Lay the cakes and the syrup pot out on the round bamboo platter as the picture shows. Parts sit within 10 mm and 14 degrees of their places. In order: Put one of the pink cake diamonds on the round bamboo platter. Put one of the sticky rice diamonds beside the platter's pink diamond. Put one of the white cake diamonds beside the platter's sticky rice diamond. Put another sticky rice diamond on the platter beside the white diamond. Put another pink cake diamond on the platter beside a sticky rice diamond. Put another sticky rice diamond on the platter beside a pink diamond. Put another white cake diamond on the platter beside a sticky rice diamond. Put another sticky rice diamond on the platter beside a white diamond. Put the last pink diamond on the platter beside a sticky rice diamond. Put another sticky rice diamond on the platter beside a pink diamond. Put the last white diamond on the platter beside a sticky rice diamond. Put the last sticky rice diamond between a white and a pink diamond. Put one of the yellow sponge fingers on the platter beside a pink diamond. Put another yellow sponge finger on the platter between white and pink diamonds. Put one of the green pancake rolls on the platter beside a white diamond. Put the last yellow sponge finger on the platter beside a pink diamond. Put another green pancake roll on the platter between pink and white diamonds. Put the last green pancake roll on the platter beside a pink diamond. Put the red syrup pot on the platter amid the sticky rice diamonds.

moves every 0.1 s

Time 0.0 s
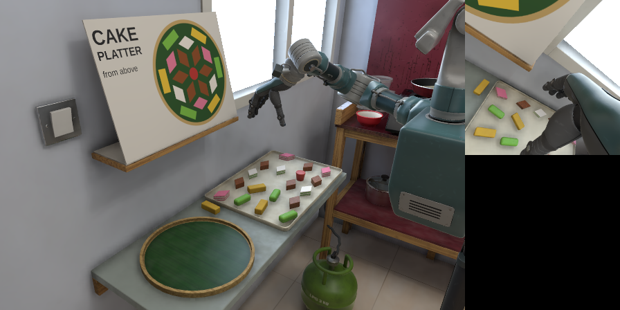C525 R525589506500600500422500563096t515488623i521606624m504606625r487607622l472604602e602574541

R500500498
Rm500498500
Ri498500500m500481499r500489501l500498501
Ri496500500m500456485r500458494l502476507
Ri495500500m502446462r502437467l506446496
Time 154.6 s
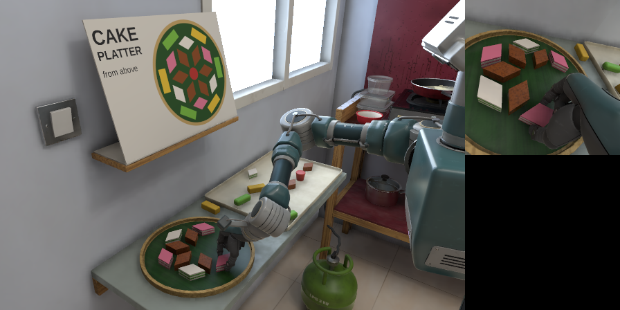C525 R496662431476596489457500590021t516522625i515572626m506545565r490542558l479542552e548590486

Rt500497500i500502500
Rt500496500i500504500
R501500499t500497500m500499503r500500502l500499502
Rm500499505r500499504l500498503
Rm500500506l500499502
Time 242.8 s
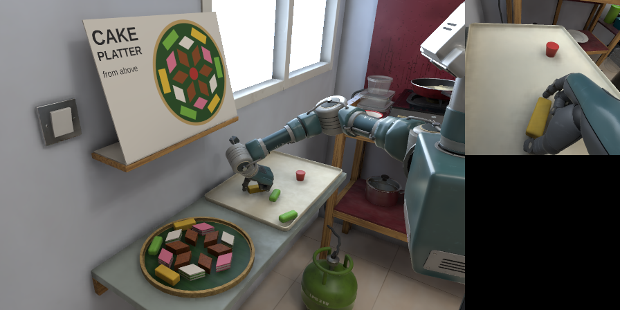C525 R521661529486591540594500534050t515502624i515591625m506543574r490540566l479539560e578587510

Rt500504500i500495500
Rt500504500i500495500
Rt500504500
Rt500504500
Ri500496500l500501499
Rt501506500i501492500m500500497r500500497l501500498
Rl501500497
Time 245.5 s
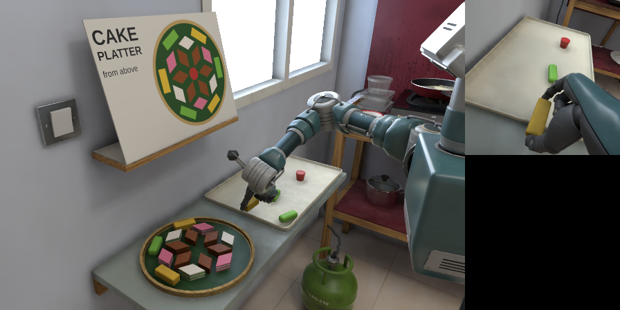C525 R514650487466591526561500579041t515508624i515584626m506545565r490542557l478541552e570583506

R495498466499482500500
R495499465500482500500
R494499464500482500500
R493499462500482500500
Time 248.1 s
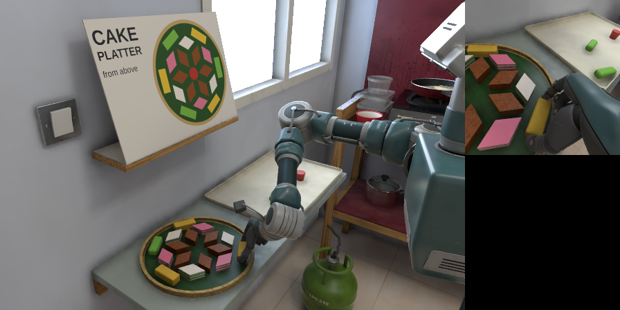C525 R508660442457590503507500600041t515508624i515584626m506545565r490542557l478541552e546585485

R500502499
hold
hold
hold
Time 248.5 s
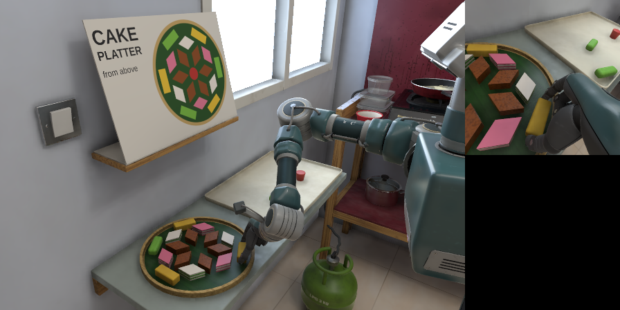C525 R508661441458591503508500600041t515508624i515584626m506545565r490542557l478541552e545582483

hold
Rt500504500i500496500
Rt499500500i500499500
Rt500499500i500501500
Rt500498500i500502500
Rt500498500i500502500
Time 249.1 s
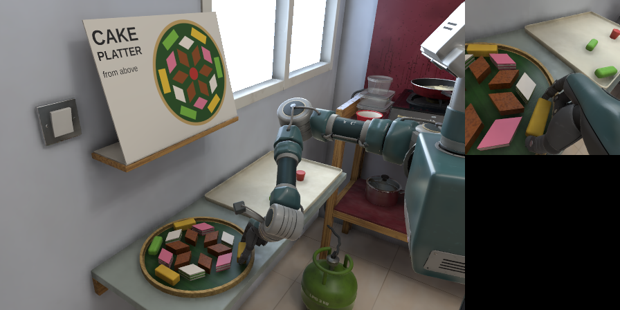C525 R508661441458591503508500600043t514506624i515585626m506545565r490542557l478541552e545582483

Rt500497500i500503500
Ri500505500m500500502r500500501l500500501
Rm500499505r500498503
Rm500499507r500499506l501497503
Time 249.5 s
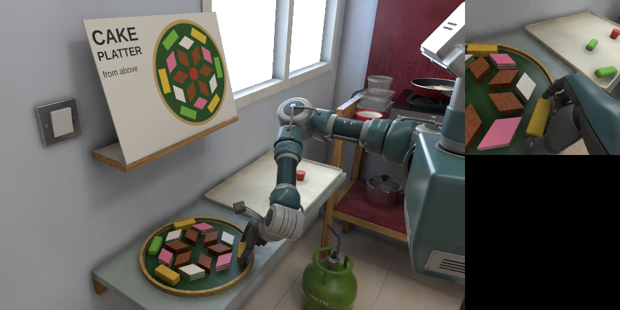C525 R508661441458591503508500600048t514503624i515590626m506544566r490542558l478541553e545582483

Rl501498505
Rm500500504r500500504
Rl500500503
Rt501500500m500500502r500500502
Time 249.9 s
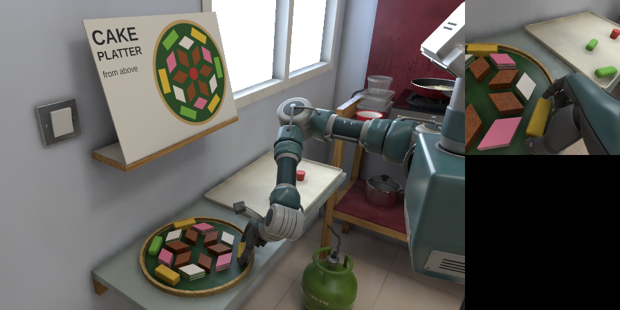C525 R508661441458591503508500600049t514503624i515591626m506543573r490540564l479539558e545582483

Rl500500502
hold
R501498498r500500501
R501495498
R500490499
R500485500
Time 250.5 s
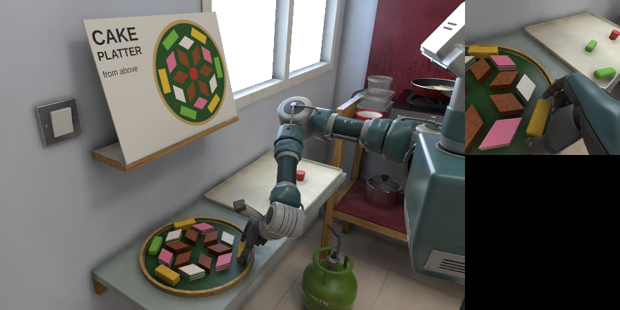C525 R508658441458590503508500600049t515503624i515591626m506543574r490540566l479539560e545581484

R502483501
R504485503
R508489507500502499500e507489508
R513492513500505499500e508484508
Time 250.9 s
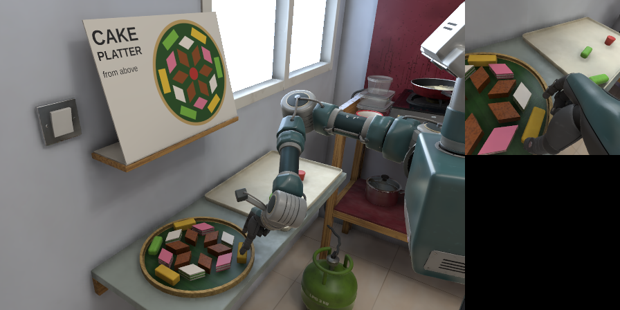C525 R509652443458591503509500600049t515503624i515591626m506543574r490540566l479539560e548577486

R517494518499509498500e511484510
R519496520498512497500
R520498521498514496500
R520498521498516495500
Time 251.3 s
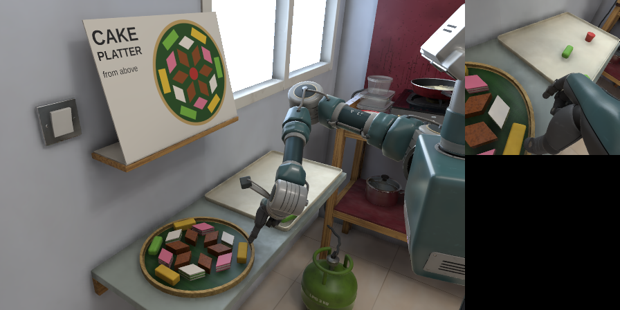C525 R517651453463592508525502597049t515503624i515591626m506543574r490540566l479539560e553573492

R520499520498518495500e514498513
R518499518498518495500e511491509
R516499518497517495500e512490509
R515499519497517495500
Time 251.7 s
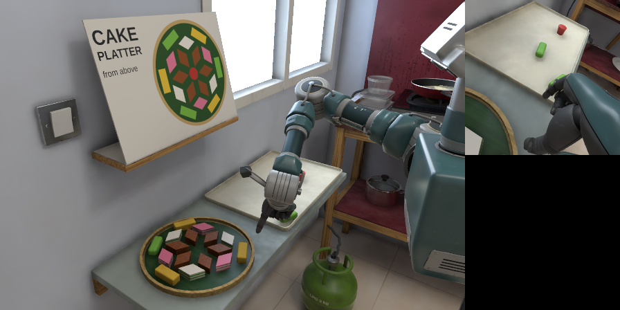C525 R524650461471595512546503589049t515503624i515591626m506543574r490540566l479539560e559570497

R516499520498518495500
R517499519498518495500
R518499520497517496500
R520500522497516496500
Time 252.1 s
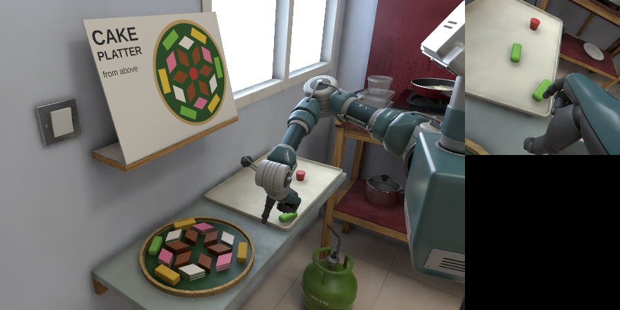C525 R532650471482597514570502571049t515503624i515591626m506543574r490540566l479539560e567571503

R521500524498515496500
R521501524499512496500
R520503521499508497500
R518505517
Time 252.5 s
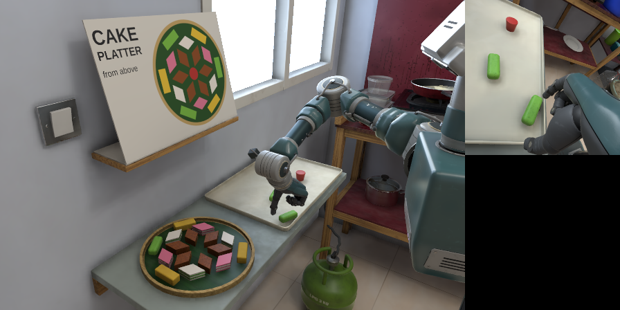C525 R540651481490598514581500558049t515503624i515591626m506543574r490540566l479539560e578572509

R513506511
R507506505
R503505501
hold
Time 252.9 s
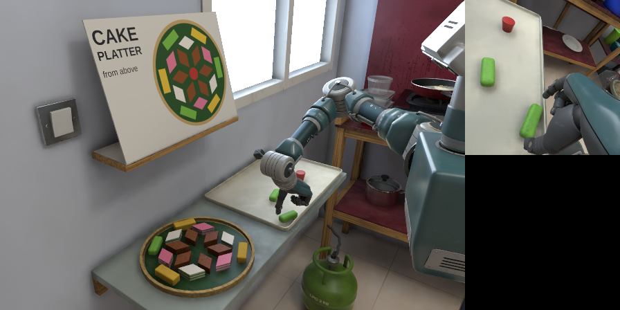C525 R545654485491599514582500557049t515503624i515591626m506543574r490540566l479539560e582574511

hold
hold
R499500499t500499500
R498502499
R498505499
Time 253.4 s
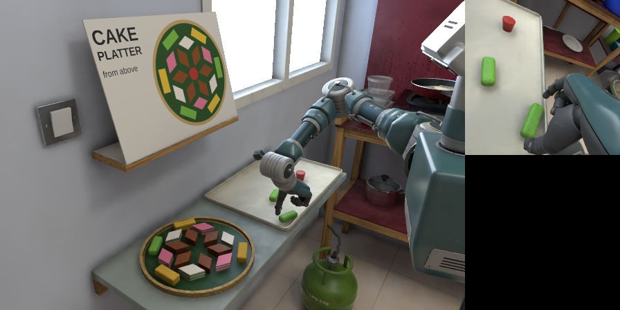C525 R544655486491599514582500557049t515503624i515591626m506543574r490540566l479539560e581574511

R499507500
R500509500501500501500
R501511499e497502499
R501510499
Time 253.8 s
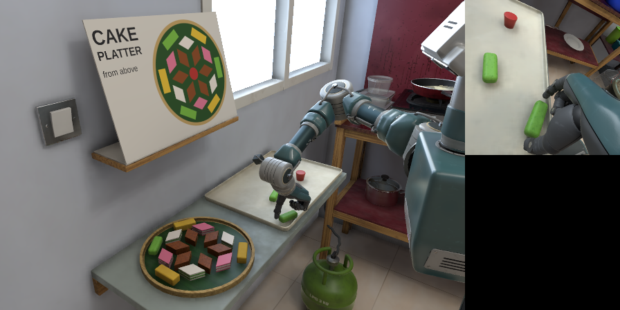C525 R544659486490598515582500557049t515503624i515591626m506543574r490540566l479539560e580575511

R500507499
R500505498
R500503498
hold
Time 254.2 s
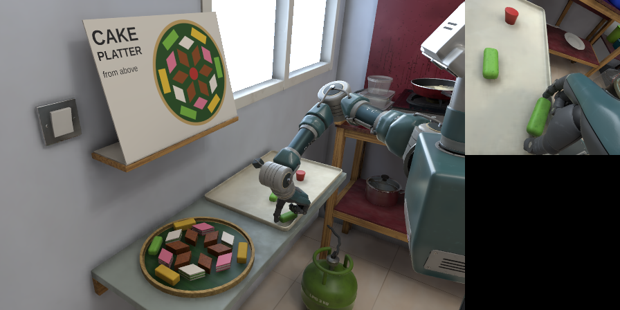C525 R544661486490598515582500557049t515503624i515591626m506543574r490540566l479539560e579576510

hold
hold
Rt500504500i500495500
Ri500491500
Rt500504500i500496500
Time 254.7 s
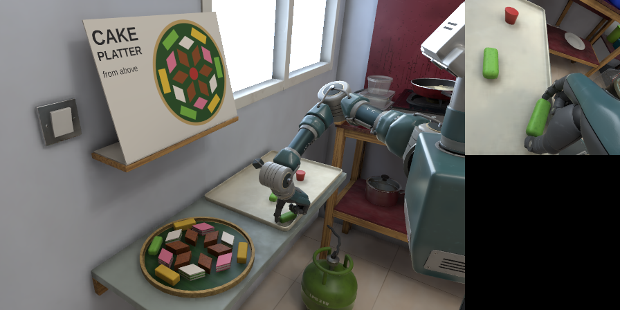C525 R544661486490598515582500557044t515505624i515586626m506543574r490540566l479539560e579576510

Rt500504500i501496500
Rt500503500i501498500
Rt500506500i500493500m500500497r500500497l500501498
Rt500506500i500493500l501500497
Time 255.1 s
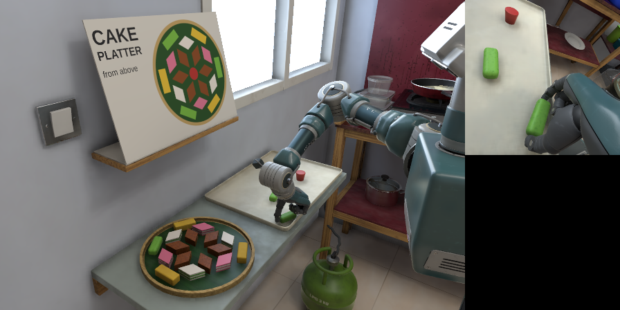C525 R544661486490598515582500557042t515507624i515584626m506544573r490540565l479539559e579576510

Rt500507500i500492500m500500497r500500497l501500497
Rt501508500m500500497r500500497l501500497
Rm500500497r500500497
Rm500500497r500500497l500500498
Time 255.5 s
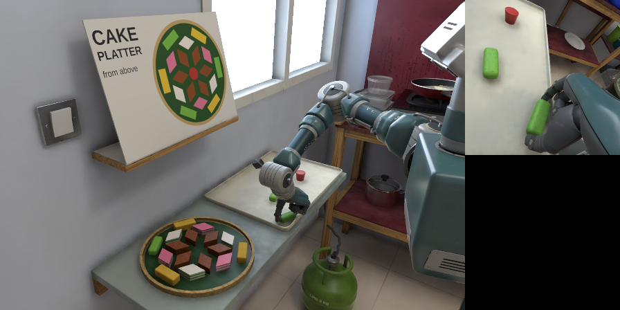C525 R544661486490598515582500557040t516508624i515582626m506544569r490540561l479539555e579576510

R500498499
R500494499t500507500m500500497r500501498l500501498
R500489499t500507500i501493499r500501498
R501483500
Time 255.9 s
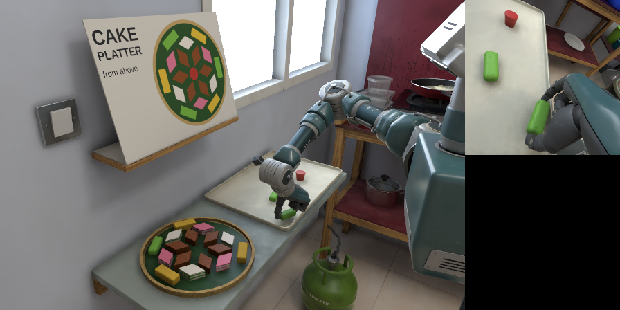C525 R544659486490598515582500557038t515509625i515581626m506544566r490541559l479540553e580575511

R499482499500499500500t500508499i500493499m500501499r500501499l500501499
R496486497500496500500
R492490496500493500500
R490493496500491500500t501505500i501495500
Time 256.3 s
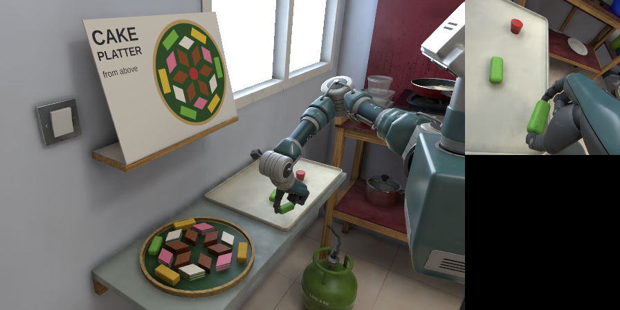C525 R541653485489598514578500563037t515511624i514581625m506545565r490542558l479541552e580572511

R488495496500488500500t500503500i501496500m500500501r499500501l500500501
R485496494500485500500t500502500i500497500m500499502r500500502l500499502
R484497494500484500500t500501500i500498500m500499503r500500503
R484498494501482500500i500499500m500499504r500499503l500499502
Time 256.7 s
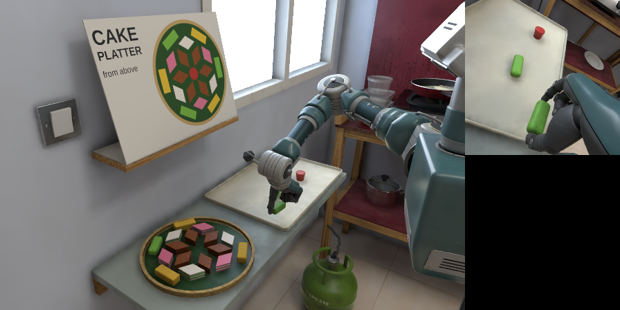C525 R534651483486598511562500578037t515510624i515581625m506544567r490542560l478540554e577571509

R485498494501481500500t500501500l500499502
R486498494500482500500i500499500m500500503r500499502l501500502e496493497
R486498495500482500500r500500502l501500502
R486499495500481501500t500503500i500497500
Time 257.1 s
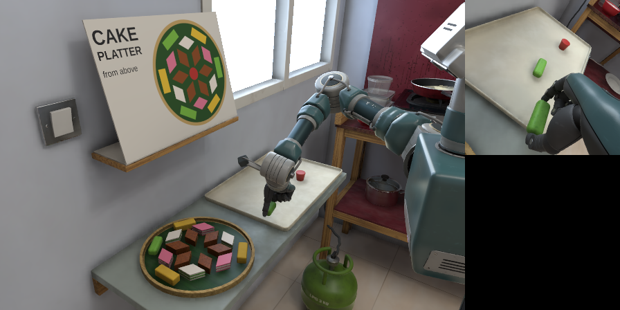C525 R529651481484598508541499591038t515510624i515581625m506543571r490540563l479540556e575569507

R487500494500481501500
R487500495500482500500i500496500
R487499495500482500500i500497500r500500499
R487499496500482500500
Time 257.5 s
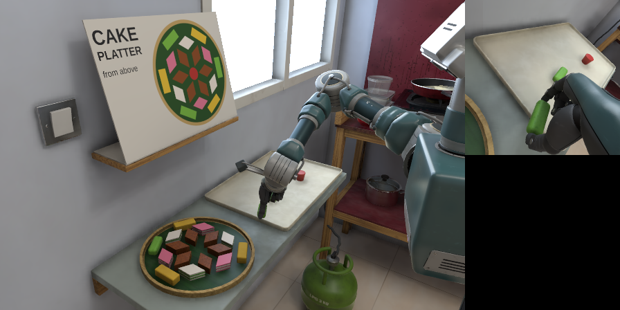C525 R522651478483598502511500599037t515510624i514581625m506543571r490541563l479540557e575568507

R488499495500482500500t500502500i501498500
R488499495500481501500m500500501r500500501e508505504
R487499495500481501500e509508505
R486500495500482500500l500500501e508505505
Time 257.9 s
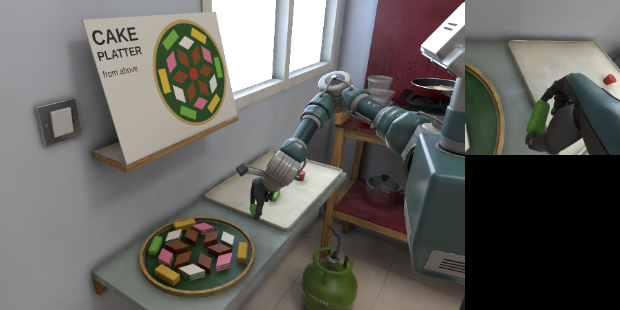C525 R516651476483598497483500599037t515510624i515581625m506543572r490541564l479540557e577569509

R486500495500482500500i500498500e506501503
R487499495500482501500
R487499496500481501500
R486500496500481500500t500503500i500497500
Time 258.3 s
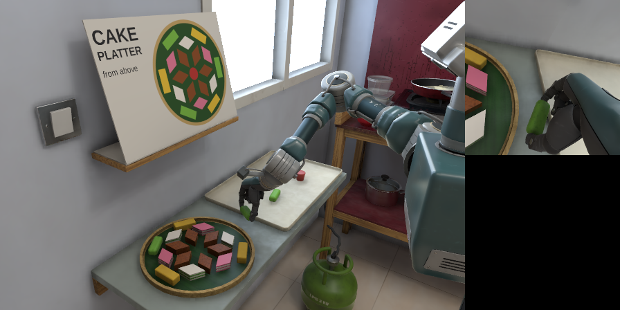C525 R511651475484598493460500592037t515510624i515581626m506543572r490541564l479540558e580569510

R485499496500482500500l500500499e509507504
R484499495500482501500m500500499r500500499e509510505
R484500494500482501500
R484500494500482501500
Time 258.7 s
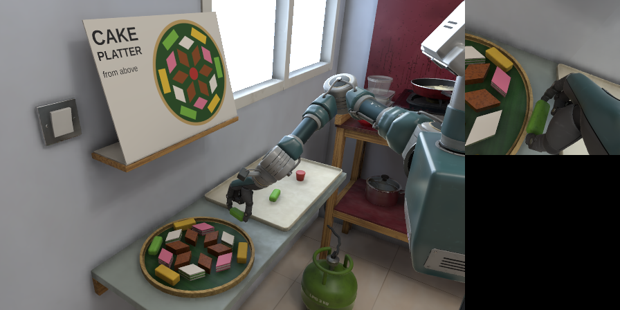C525 R504651473486598489436500577037t515510624i515581626m506543571r490541563l479540557e582571511

R484501493500483500500i500498500
R485501494500486500500
R485502494500488500500m500500501r500500501
R486503495500491501500
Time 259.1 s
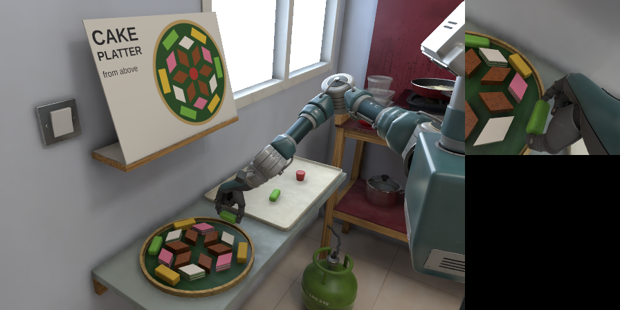C525 R497652470490599487421500561037t515510624i515581626m506543571r490541563l479540557e581571511

R488504495500495501500t501503500
R493504497
R497503499m500500499r500500499
hold
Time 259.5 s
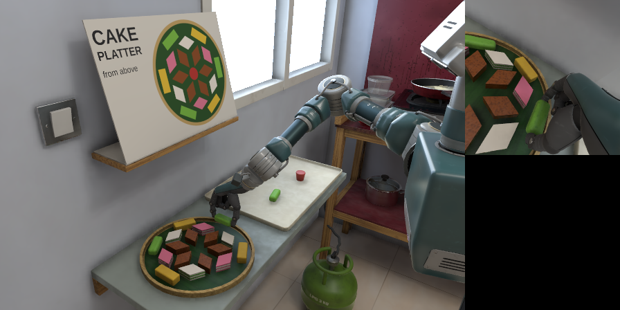C525 R494654469490598486418500558037t516510624i515581626m506543571r490541563l479540557e578572510

hold
hold
R500501499
R500502499500499500500
R500504499
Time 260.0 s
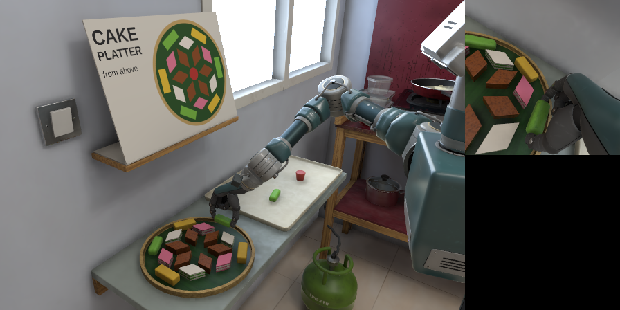C525 R493655469490598486418500557037t516510624i515581626m506543571r490541563l479540557e578572509

R500507499500499500500
R500509499500499499500
R501510500500499499500
R501508500500499500500
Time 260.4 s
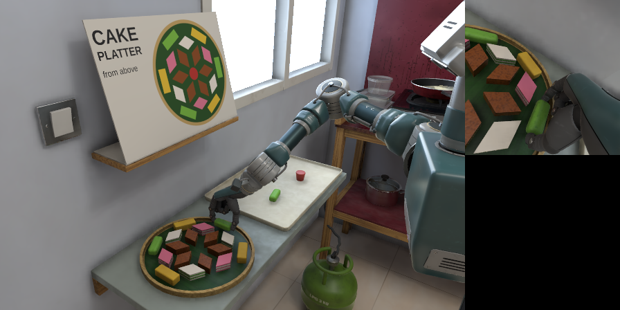C525 R493659469491599485417501556037t516510624i515581626m506543571r490541563l479540557e577574509

R501506500
R501504499
R501504499
hold
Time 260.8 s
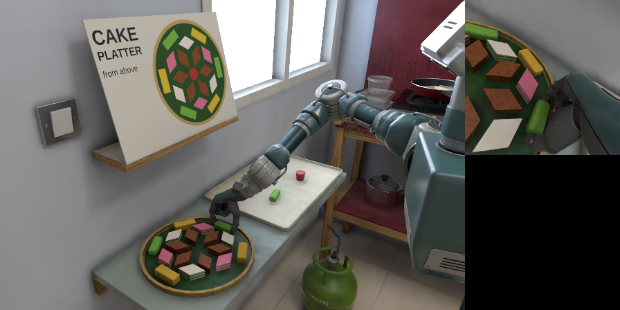C525 R494661469491598485417500555037t516510624i515581626m506543571r490541563l479540557e577575509

Rt499503500
hold
hold
Rt500501500i500498500
Rt501500500i500499500
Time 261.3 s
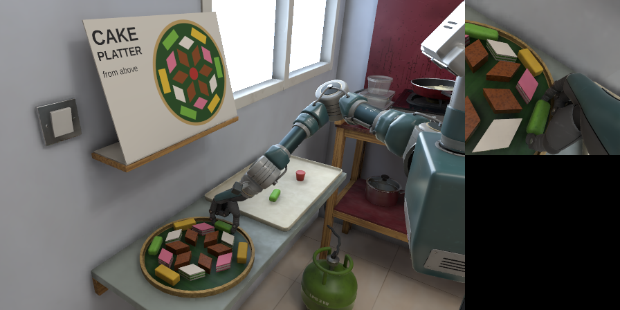C525 R494661469491598485417500555037t515510624i515581626m506543571r490541563l479540557e577575509

Rt501499500i500501500
Rt500498500i500502500
Rt500498500i500503500
Rt500497500i500503500
Rt500492500i500509500m500500501r500500501l500500501
